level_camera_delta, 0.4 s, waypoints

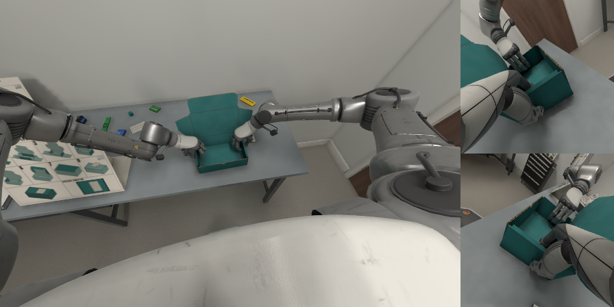R 58 648 442, 0 100 -1, -97 0 -25, 3, tips 17 39 134, 25 59 135, 7 58 135, -11 58 131. L -162 651 391, 10 100 2, -97 10 -23, 4, tips 18 -44 132, 23 -63 135, 6 -65 134, -11 -66 130. Base. Head -13 58. Camera 680, 0 85 53, 100 0 0

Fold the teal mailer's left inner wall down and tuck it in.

R497500499500500500497t503534484i497482492m499492497r499494498 L500502500506501476497t499475488i498517493m500505498r500502499 B500500500
